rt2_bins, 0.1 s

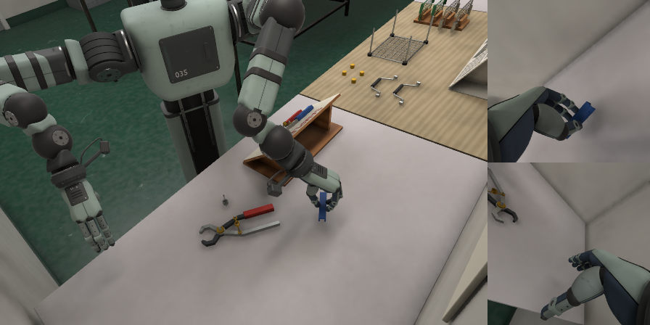R 438 -327 111, 0 -1 -100, 99 11 0, 81, tips 13 -10 103, 18 89 104, 3 89 105, -11 90 102. L 567 141 56, 2 5 -100, -56 -82 -5, 10, tips 11 -25 104, 21 -48 105, 2 -48 105, -8 -36 47. Base. Camera 966 -157 675, -69 21 -69, 39 92 -11

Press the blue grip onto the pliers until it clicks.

0 128 128 128 128 128 128 0 128 128 128 128 128 128 128 128 128 128 128 128 127 123 128 128 128 117 255 128 128 128 128 128 128 128 128 128 128 128 128 128 128 128
